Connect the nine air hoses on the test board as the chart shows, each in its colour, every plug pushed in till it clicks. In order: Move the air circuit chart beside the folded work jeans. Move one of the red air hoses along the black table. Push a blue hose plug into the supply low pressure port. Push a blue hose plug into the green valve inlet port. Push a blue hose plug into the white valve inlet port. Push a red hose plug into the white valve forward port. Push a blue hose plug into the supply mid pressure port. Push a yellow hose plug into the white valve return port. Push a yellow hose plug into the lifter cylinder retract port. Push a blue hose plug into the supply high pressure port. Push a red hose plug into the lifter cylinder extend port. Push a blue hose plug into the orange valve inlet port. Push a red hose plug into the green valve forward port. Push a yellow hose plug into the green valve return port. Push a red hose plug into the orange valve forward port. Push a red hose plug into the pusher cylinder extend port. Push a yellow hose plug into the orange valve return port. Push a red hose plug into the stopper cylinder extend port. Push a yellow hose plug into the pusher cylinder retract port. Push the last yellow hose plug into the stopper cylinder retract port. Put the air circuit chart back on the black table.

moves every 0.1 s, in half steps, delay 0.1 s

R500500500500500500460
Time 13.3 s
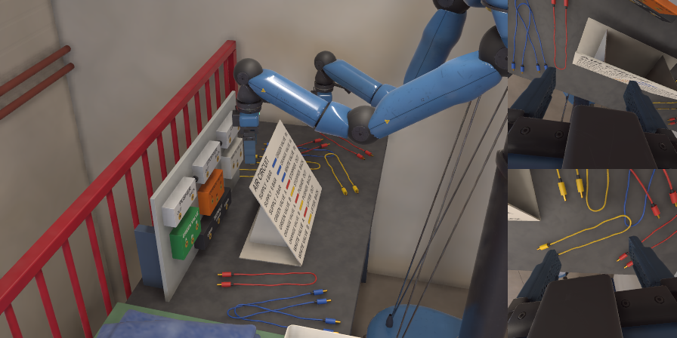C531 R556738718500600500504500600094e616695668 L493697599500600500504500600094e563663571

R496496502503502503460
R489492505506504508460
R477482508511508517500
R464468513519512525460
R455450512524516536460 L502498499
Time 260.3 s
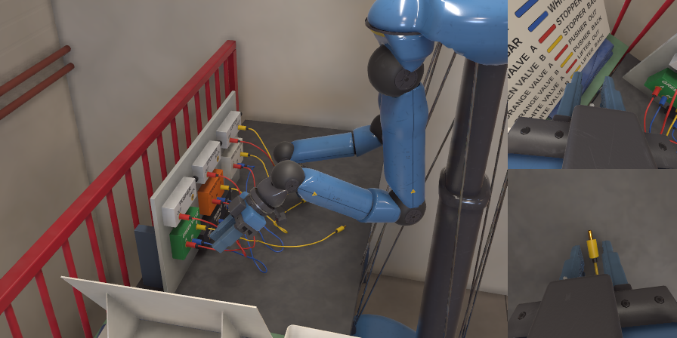C531 R536780664531591529568500427028e595704641 L471710517427567485480500598028e586702541

R502506499
R500512500
R500516500
R500516500
R500512500
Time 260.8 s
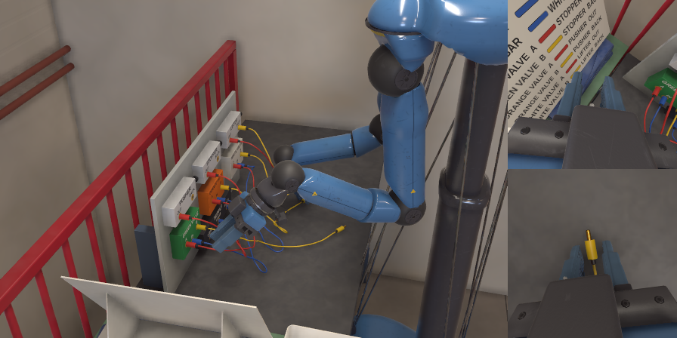C531 R537783664531591528568500427028e594704641 L471710517427567485480500598028e586702541

R500506500
hold
R500504500500500500472
hold
hold
hold
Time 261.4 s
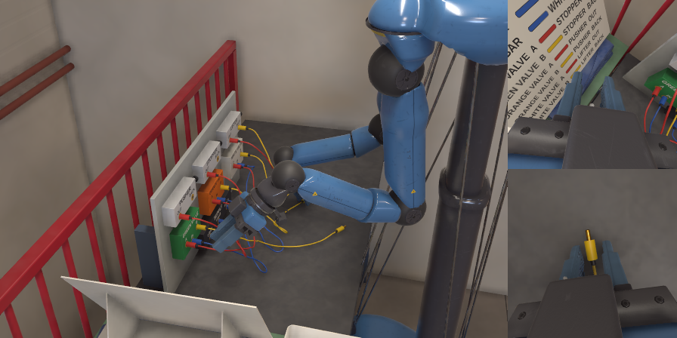C531 R537784664531591529568500427028e593703642 L471710517427567485480500598028e586702541

hold
hold
R501502502
R501494502
R500484500
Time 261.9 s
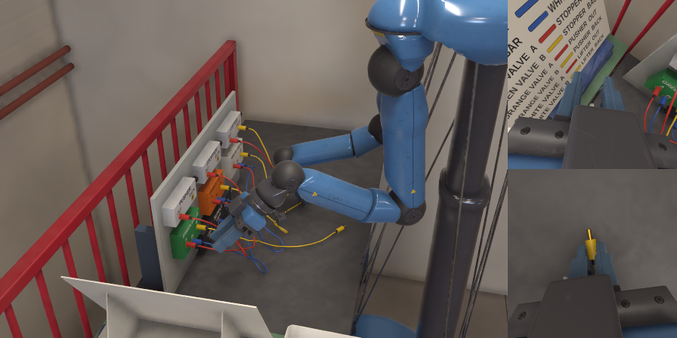C531 R536784664531591529568500427012e593704641 L471710517427567485480500598028e586702541

R500466500
R500454500
R500456500
R500466500
R500482500
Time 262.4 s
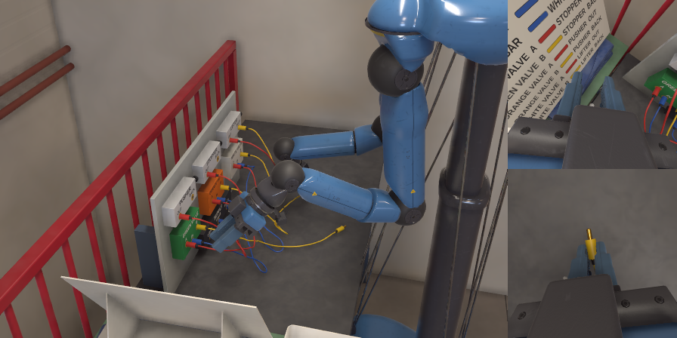C531 R536775664531591528568500427012e596704641 L471710517427567485480500598028e586703541

hold
hold
R500486497
R498472494500496500500
R486454485496486501500
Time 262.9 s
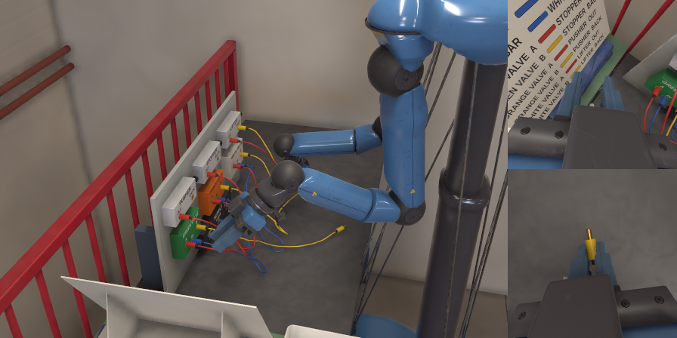C531 R536772664531591528568500427012e596704641 L471710517427567485480500598028e586703541

R468442474493474500500
R447444460491460504500
R429452446488448507500
R424456437488442507500
R427458430488438507500
